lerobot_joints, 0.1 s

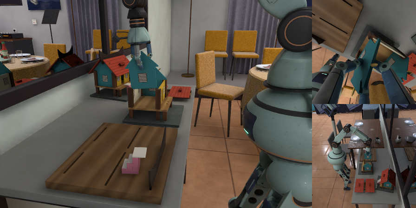R joints 14 33 90 1 59 76, 508 -132 221, -9 2 -100, -2 -100 -2, 0, tips 0 -9 146, 5 5 145, -5 5 145. Torso joints 322. Base. Camera 281 782 388, 17 -93 -33, -98 -18 0
{"j1.pos": 14.4, "j2.pos": 32.6, "j3.pos": 90.1, "j4.pos": 0.7, "j5.pos": 58.8, "j6.pos": 76.2, "grip.pos": 0, "thumb_x.pos": 0.0, "thumb_y.pos": -9.2, "thumb_z.pos": 146.3, "index_x.pos": 4.8, "index_y.pos": 5.0, "index_z.pos": 145.0, "middle_x.pos": -4.8, "middle_y.pos": 5.0, "middle_z.pos": 145.1, "t1.pos": 321.9, "forward.pos": 0.0, "left.pos": 0.0, "turn_left.pos": 0.0}

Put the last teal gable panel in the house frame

{"j1.pos": 14.6, "j2.pos": 32.1, "j3.pos": 91.5, "j4.pos": 1.0, "j5.pos": 57.0, "j6.pos": 75.8, "grip.pos": 30, "thumb_x.pos": 0.0, "thumb_y.pos": 21.8, "thumb_z.pos": 123.3, "index_x.pos": -28.8, "index_y.pos": -16.9, "index_z.pos": 110.1, "middle_x.pos": 28.3, "middle_y.pos": -16.7, "middle_z.pos": 109.9, "t1.pos": 321.9, "forward.pos": 0.0, "left.pos": -0.1, "turn_left.pos": 0.0}
